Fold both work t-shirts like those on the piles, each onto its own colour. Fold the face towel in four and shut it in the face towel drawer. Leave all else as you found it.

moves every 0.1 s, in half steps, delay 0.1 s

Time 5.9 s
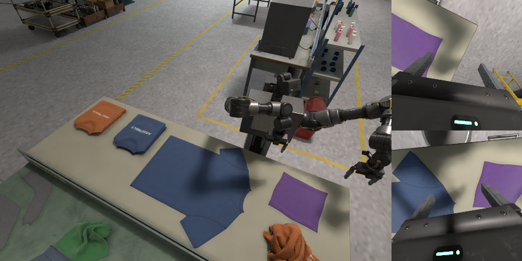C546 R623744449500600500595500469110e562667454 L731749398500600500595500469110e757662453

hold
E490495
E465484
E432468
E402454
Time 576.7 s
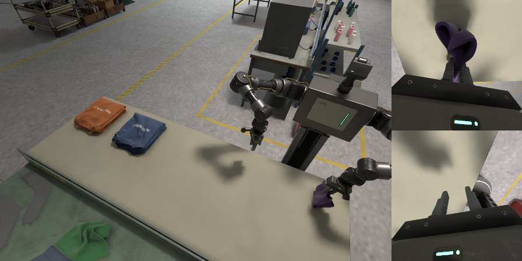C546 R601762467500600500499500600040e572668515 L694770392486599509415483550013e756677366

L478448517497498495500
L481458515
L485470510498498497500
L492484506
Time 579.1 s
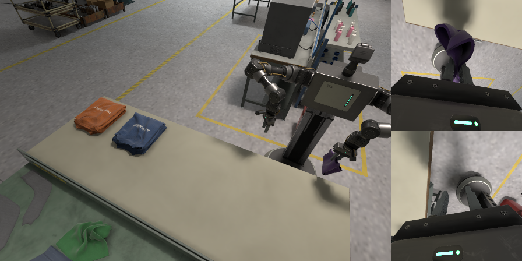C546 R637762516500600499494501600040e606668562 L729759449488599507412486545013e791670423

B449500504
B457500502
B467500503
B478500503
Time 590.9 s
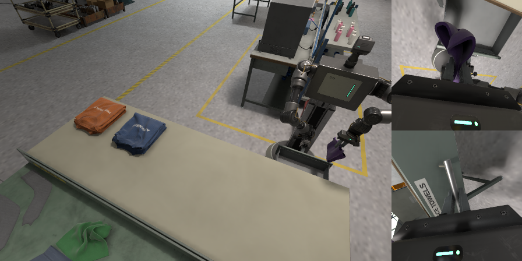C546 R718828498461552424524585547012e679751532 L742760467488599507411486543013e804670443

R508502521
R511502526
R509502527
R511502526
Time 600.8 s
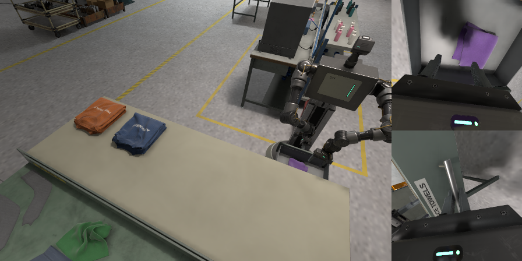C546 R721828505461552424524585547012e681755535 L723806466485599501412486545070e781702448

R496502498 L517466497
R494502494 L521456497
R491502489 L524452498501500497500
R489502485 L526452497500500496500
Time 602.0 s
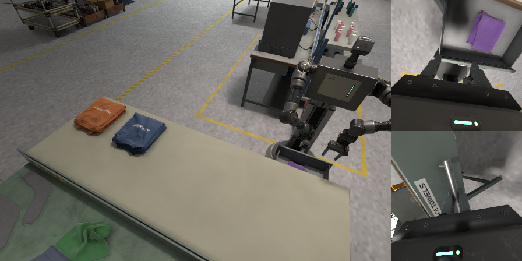C546 R716828495462553424524585547012e677750531 L740781464492600500411493545070e795680443

R472502447e497470483 L540468493500500493500
R472502447e500470484 L538470494500500493500
R473502446e500474484 L536474495500500493500
R473502446e498480485 L535476496499500494500
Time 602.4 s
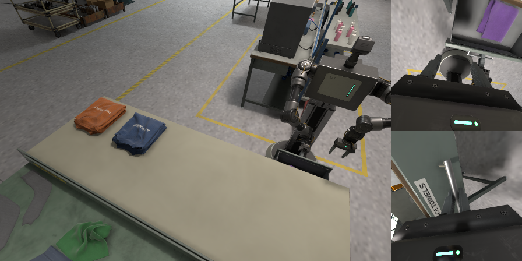C546 R711828484462553424524585547012e677745528 L749774463498600500411498545070e800674443

R474502448e498482485 L529478495500500496500
R474502448e501480486 L527482494
R472502447e504480486 L525482495
R473502449 L523484496
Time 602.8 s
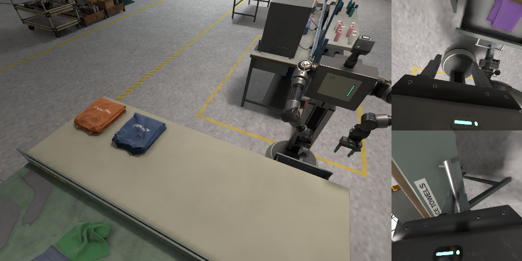C546 R706828475462553424524585547012e677740525 L754770462499600500411500545070e805671442

R474502451 L522486494
R473502449 L520486495
R474502448 L516488495
R474502448 L516490495
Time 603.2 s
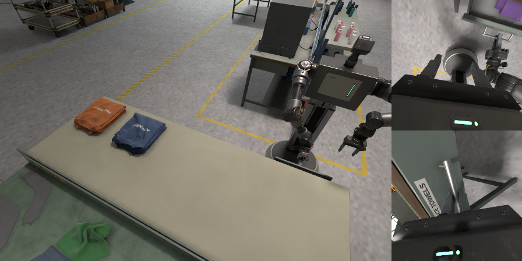C546 R701828465462552424524585547012e678737522 L759767461499600500411499545070e810668442

R475502450 L514492496
R476502454 L514492496
R478502462 L511496498
R484502472e497504502 L506498499
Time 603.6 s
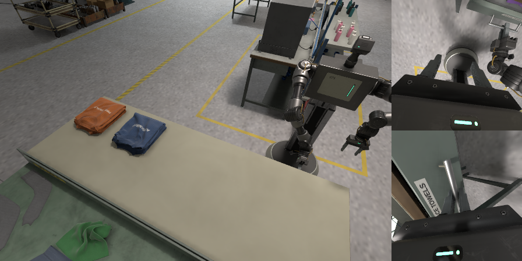C546 R696828455462553424524585547012e679736521 L762765461499600500411499545070e813667442

R491502484
hold
L500500500
hold
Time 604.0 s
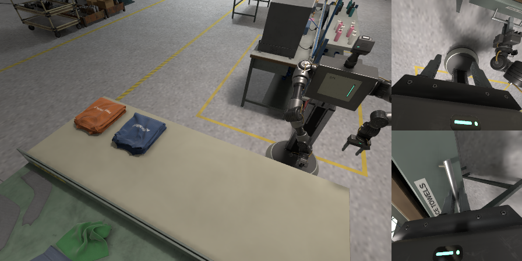C546 R695828453462553424524585547012e679736521 L762765461499600500411500545070e813667442

hold
R498502497
R495502491e496504505
R493502488e494506506
R493502488e494506506
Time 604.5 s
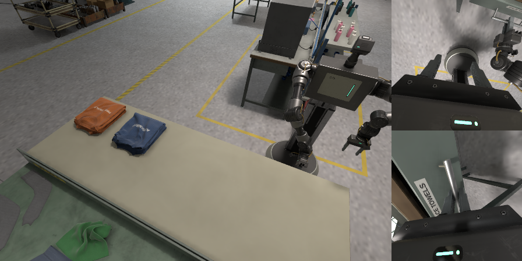C546 R694828452461553424524585547012e678737522 L762765461499600500411500545070e813667442

R495502487
R495502487
R495502487
R496502489e499506505
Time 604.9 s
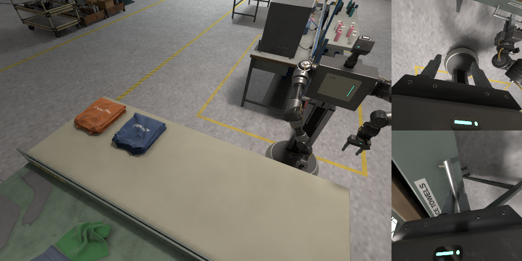C546 R693828449461553424524585547012e678737522 L762765461499600500411500545070e813667442

R496502489e497508506
R498502492e497508506
R499502494
hold
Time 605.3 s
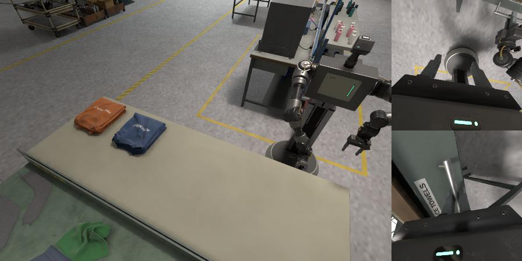C546 R692828448461553424524585547012e678739523 L762765461499600500411500545070e813667442

hold
R500502496502500499515
R498502497502500499513
R499502498
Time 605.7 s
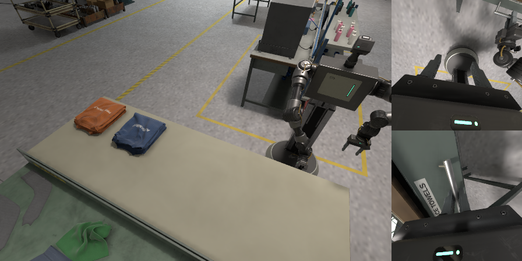C546 R692828447462553424524585547025e677739523 L762765461499600500411500545070e813667442

R501500502500500500511
R503498505
hold
R499500503 L500500500
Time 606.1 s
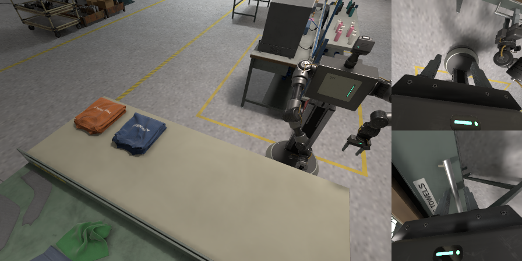C546 R693828448462553424524585547036e677739523 L762765461499600500411500545070e813667442

hold
hold
hold
R501500502
hold
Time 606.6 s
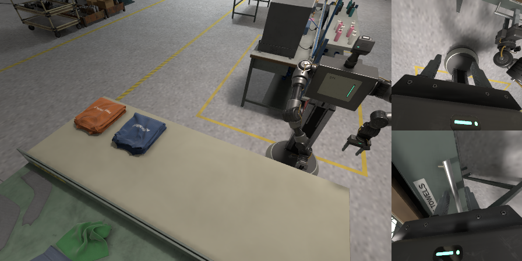C546 R692828448462553424524585547036e677739523 L762765461499600500411500545070e813667442

hold
hold
R505492509
R512482521500500500503
R517472537
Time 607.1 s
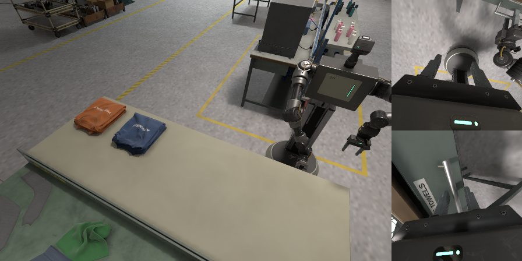C546 R693827449462553424524585547036e676738523 L762765461499600500411500545070e813667442

R523470547500500500506
R523468551
R524470553500500500507
R521472557
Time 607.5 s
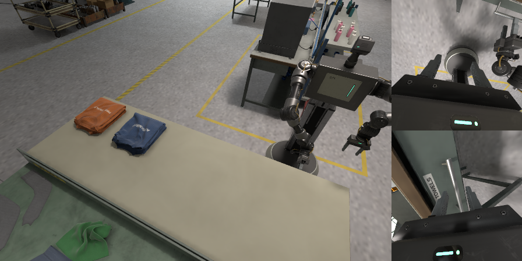C546 R697821459462553424524585548048e670736525 L762765461499600500411500545070e813667442

R519472561502500499511
R516474563
R514478564503500498513
R512482565504500500500
